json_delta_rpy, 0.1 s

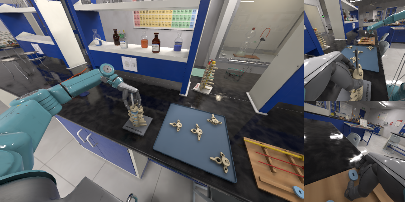R 448 -620 13, 28 -34 -90, -78 -63 0, 28, tips 16 17 107, 16 76 107, 6 44 74. L 451 277 162, -46 -36 -81, -61 79 0, 20, tips 16 -22 124, 15 -70 125, 7 -45 63. Base. Head 23 40. Camera 129 34 527, 71 30 -64, 40 -92 0

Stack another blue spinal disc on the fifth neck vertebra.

{"right": {"position": {"x": -0.3, "y": 0.4, "z": -2.7}}, "left": {"position": {"x": -0.4, "y": 0.0, "z": -3.1}, "grip": 0.05}}
